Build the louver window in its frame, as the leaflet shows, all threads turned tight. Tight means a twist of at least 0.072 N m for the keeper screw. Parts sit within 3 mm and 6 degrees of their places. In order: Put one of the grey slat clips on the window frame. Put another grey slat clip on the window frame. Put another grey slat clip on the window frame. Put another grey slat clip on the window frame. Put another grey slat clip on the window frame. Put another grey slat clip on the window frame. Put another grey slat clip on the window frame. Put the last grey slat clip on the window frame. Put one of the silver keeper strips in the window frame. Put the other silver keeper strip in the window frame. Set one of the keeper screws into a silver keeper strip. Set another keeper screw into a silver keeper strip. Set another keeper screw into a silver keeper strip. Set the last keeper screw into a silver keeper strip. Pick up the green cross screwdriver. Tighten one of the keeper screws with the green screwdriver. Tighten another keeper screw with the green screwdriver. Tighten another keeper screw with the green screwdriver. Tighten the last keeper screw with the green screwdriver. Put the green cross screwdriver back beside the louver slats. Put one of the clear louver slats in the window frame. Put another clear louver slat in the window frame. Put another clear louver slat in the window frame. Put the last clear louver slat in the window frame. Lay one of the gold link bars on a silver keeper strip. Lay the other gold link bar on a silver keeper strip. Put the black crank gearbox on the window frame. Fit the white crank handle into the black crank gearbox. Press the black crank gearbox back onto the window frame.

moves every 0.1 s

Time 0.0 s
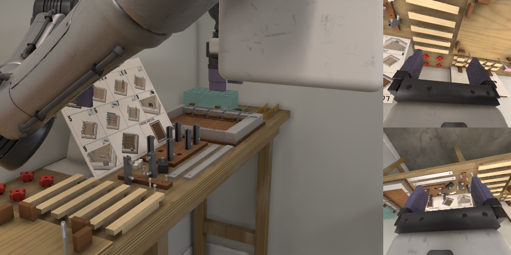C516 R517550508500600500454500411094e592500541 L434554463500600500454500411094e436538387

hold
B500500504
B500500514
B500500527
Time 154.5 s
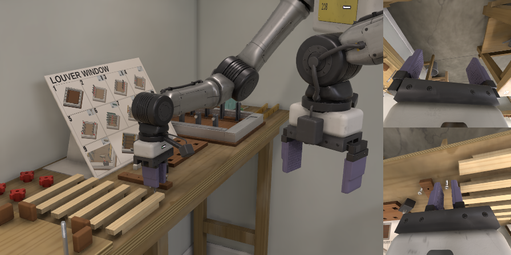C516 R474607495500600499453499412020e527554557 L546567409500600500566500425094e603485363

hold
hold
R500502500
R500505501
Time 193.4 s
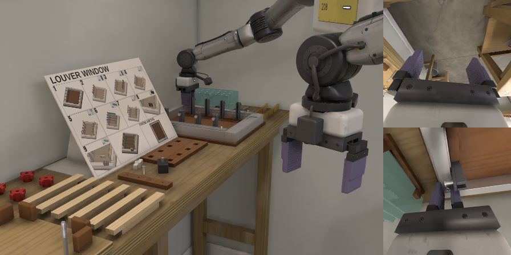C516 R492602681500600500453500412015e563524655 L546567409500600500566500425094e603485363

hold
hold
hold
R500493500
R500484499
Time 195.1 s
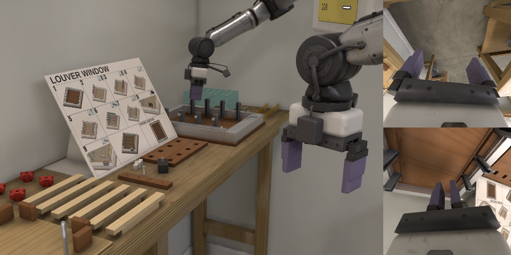C516 R499587633488599492514493401015e573504664 L546567409500600500566500425094e603485363

R503500449498482504500
R498499449498483504500
R491500449499486503500
R484502451499488503500
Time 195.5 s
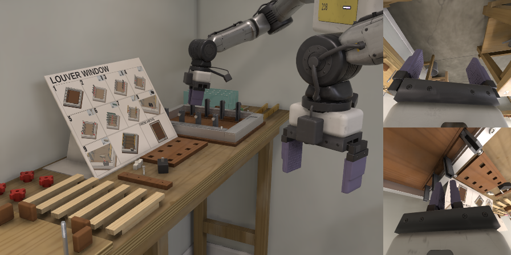C516 R498586614485598487534493406015e572516660 L546567409500600500566500425094e603485363

R480502450499488503500
R479501450499488503500
R480502450499488503500
R481503450499488503505
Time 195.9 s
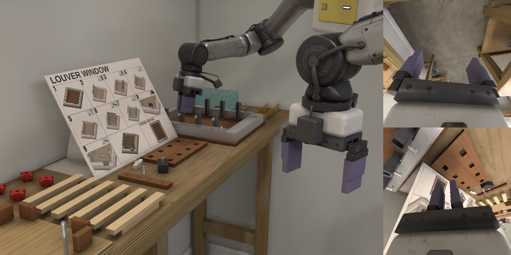C516 R489587590484597482553494415015e562534649 L546567409500600500566500425094e603485363

R481503451499489503500
R480502451499489503500
R480502451499489503497
R481502450499488503500
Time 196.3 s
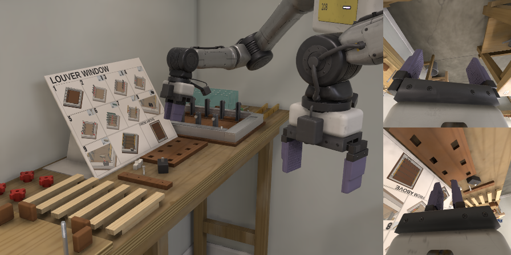C516 R481589569483596478566495425020e551545635 L546567409500600500566500425094e603485363

R481502450499488502500
R481502450499488502500
R481502452499489503500
R482502454499489503500
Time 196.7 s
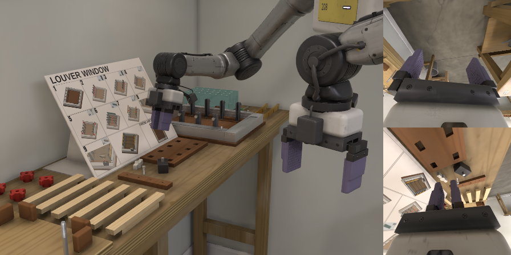C516 R473590548484595474578497438017e539550619 L546567409500600500566500425094e603485363

R483501457499490503500
R484501459499491503500
R486503462499491502504
R488505467499492502500
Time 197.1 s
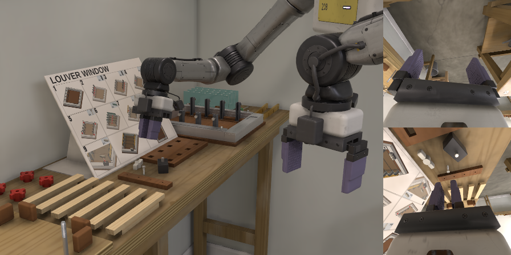C516 R467590532484594471586498448017e530552605 L546567409500600500566500425094e603485363

R491513477499495502500
R495522487500497501500
R498525495500499500497
R499522498
